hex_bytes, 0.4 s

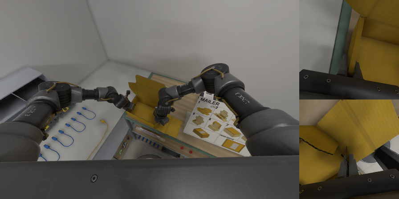R 71 704 293, -4 100 -2, 61 1 -79, 2. L -145 712 442, 20 90 38, 89 0 -45, 9. Base. Head -1 54. Camera 755, 0 81 58, 100 0 0

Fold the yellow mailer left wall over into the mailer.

8227F68227C97807FBFF48017FA802800800800F06800800800800800
